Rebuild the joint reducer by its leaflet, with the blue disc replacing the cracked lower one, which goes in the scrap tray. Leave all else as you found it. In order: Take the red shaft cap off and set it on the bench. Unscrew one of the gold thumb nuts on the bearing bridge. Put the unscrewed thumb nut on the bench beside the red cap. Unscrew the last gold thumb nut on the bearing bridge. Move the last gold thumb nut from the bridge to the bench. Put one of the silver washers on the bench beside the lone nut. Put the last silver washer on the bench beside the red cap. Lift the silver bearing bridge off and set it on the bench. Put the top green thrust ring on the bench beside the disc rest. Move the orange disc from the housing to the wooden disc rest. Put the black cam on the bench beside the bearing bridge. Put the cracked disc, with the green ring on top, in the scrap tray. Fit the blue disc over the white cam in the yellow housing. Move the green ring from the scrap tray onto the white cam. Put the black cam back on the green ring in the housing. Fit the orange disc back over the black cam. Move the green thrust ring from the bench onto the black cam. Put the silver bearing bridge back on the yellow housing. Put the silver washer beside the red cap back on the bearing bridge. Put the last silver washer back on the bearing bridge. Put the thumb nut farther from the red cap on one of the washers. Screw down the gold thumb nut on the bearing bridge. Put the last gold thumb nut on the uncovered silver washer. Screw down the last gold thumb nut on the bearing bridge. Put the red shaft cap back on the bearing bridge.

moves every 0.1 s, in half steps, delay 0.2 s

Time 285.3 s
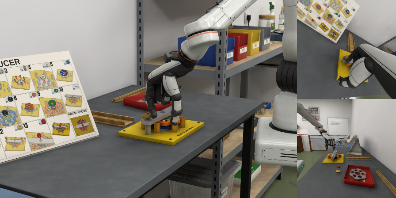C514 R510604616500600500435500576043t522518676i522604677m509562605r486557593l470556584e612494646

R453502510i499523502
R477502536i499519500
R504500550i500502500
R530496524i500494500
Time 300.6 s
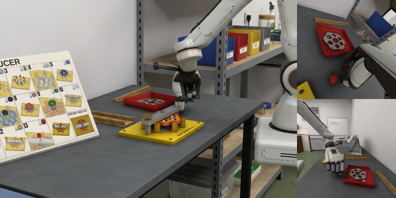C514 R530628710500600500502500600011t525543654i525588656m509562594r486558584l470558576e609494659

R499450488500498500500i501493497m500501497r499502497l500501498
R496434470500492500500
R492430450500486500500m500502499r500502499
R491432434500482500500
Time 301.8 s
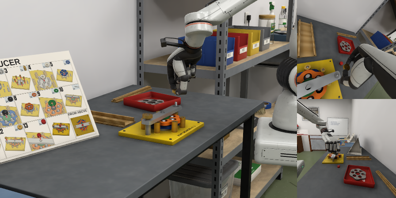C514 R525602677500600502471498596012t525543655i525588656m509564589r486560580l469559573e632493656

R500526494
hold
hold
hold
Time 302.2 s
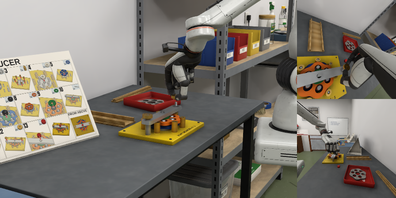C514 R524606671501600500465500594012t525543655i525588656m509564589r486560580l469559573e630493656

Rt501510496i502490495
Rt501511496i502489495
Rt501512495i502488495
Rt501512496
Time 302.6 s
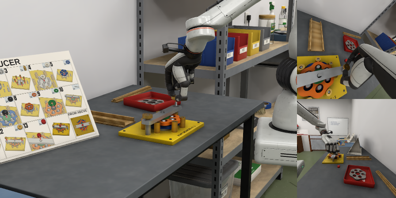C514 R524606671500600500465500594012t525543654i525588656m509564589r486560580l469559573e630493656

hold
hold
R502502502
R502506502
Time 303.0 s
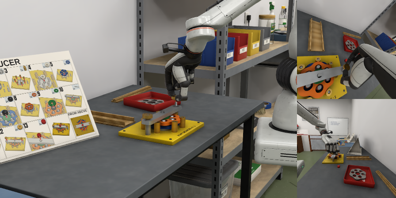C514 R524606671500600500465500594011t524543654i525587656m509564589r486560580l469559573e630493656

R502508500500498502500
R502508500
R502508502500500500500
R500508502
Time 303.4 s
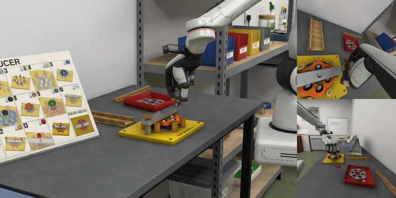C514 R525608671500600500464500593011t524543654i525587656m509564589r486560580l469559573e630493656

R500508500
R502508500
R502506502
R500502502
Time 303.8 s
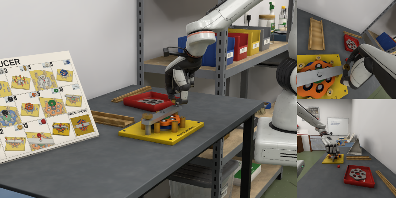C514 R525610671500600500464500593011t524543654i525587656m509564589r486560580l469559573e629493656

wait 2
Rt501506498i501494498
R500498502t501500500i500499500
R500492502t500499500i500501500
R500484500t500499500i500502500
R498476494t500499499i500502499
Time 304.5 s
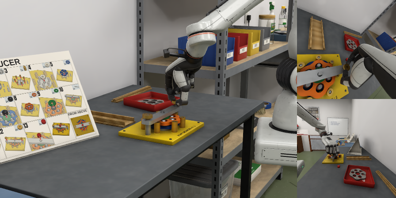C514 R525610671500600500464500593013t524542655i525587656m509564589r486560580l469559573e629493656

R495474488t500498499i500502499
R491482483t499492500i499509500m500498506r500499502l501498503
R488490479t497488507i497514506m500499508r500497509l501497505
R488496477t495487515i496517516m500500508l501497508
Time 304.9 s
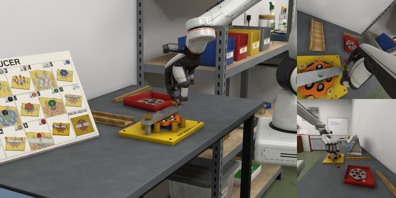C514 R524606669500600500464500593016t524540654i525590656m509564589r486560580l469559573e630493656

R490498477t498486519i498515520m500500508r500499504
R510500477500500500500t502492513m500499507r500500503l500499505
R530500476t501497506i500503505m499499505r500500503
R545498489t500501501r500500503l500500503
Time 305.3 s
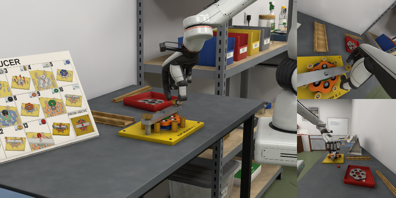C514 R521605664500600500464500593043t520523670i521611673m509563600r486557588l470556581e627493656

R552500500t499499501m500500501r500500503
R556502496i498490500m500500501
R547500481i500486500r500500502l501500500
R526500470i501487500
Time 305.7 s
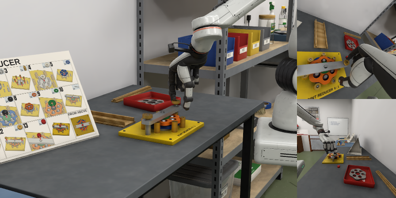C514 R529605662499600501464499593052t521520676i521625678m509562605r486557592l469555584e634493658

R502500470i501496500
R483500487i500502500
R472500504i500504500
R462500505
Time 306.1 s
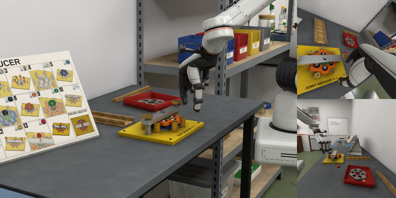C514 R535605656499600501464499593046t521518677i521611678m509562605r486557594l470555585e637494660

R448500500i501506501
R440500508i502513501
R452502526i501517501
R477502538i500519501
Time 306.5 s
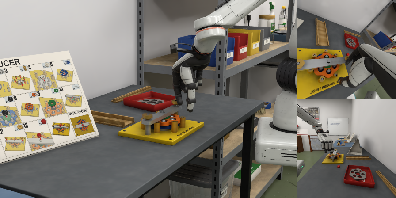C514 R528604655500600501465499594042t521519677i521602677m509561605r486557594l470555585e630493657

R499500534i499509500
R517498515i499498500
R530498500i499494500
R542498497
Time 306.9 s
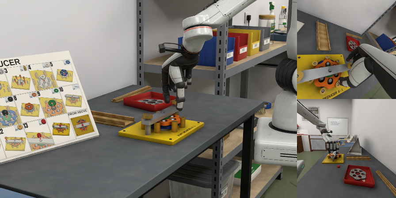C514 R522605661501600500464500593051t521519677i522621678m508562605r486557594l470555585e626493656

R550500502
R554502494i499489500
R545500479i500486500
R517500459i501486500
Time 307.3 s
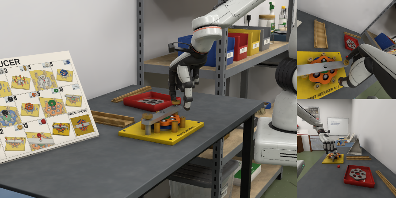C514 R529605662499600500464499593054t521518677i521625678m508562605r486557594l470555585e634493658

R488500451i500495500
R471502484i500502500
R466500523i500504500
R464498527
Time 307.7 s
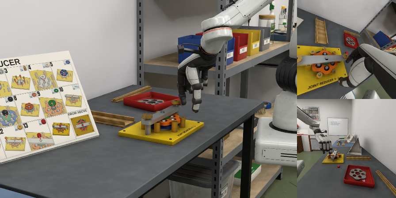C514 R533605654499600501464499593046t521518677i521610678m508562605r486557594l470555585e635493660

R459500515i500513501
R455502515i499520502
R460502523i499524502
R491502541i498519500
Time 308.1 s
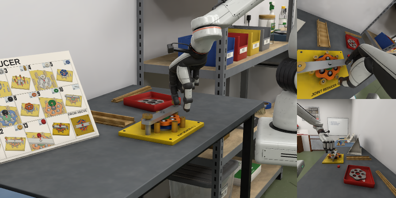C514 R526604656500600500464500593040t521519677i523599676m509562605r486557594l470555585e629493657

R521500547i499502500
R537498515i500494500
R536498477i500492500
R534498475
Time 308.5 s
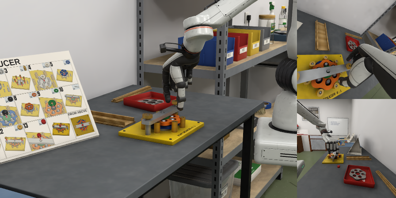C514 R523605664501600500464500593052t521519677i521623678m508562605r486557594l470555585e628493656

R539502489i500490500
R545500489i501484500
R543500481i502482500
R511500463i502487500
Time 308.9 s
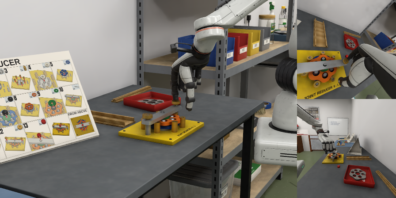C514 R531605661499600501464499593055t521518677i520627678m508562605r486557594l470555585e635493659

R481500457i501500500
R465500489i499505500
R464500525
R464500527
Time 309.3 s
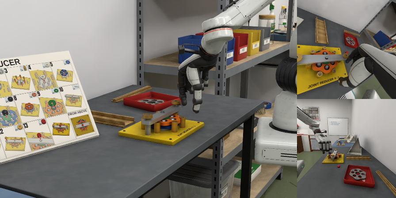C514 R534605654499600501464499593046t521519677i522609678m508562605r486557594l470555585e635493660

R459500515i500513501
R455502513i499520502
R460502525i499524502
R491502541i499518501
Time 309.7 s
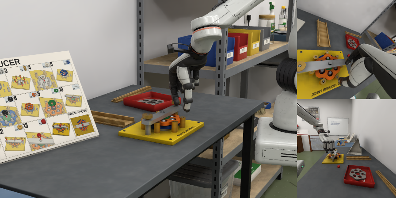C514 R526605656500600500464500593040t521519677i522599676m509562605r486557594l470555585e629493657

R521498545i500502500
R537498513i500494500
R536498477i500493500
R536500475
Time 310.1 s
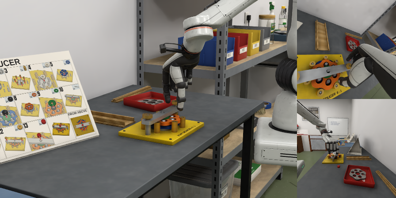C514 R523605664501600500464500593052t521519677i521622679m508562605r486557594l470555585e628493656

R541502489i500490500
R545500491i500483500
R541498481i501481500
R511500463i501487499
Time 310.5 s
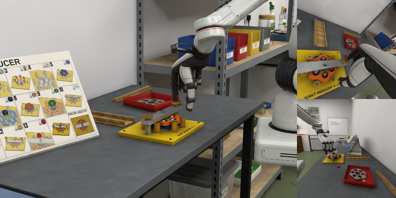C514 R531605661499600501464499593055t521518677i521627678m508562605r486557594l470555585e635493659

R481500457i500501500
R465502487i500505500
R464500525
R464500529i500503500
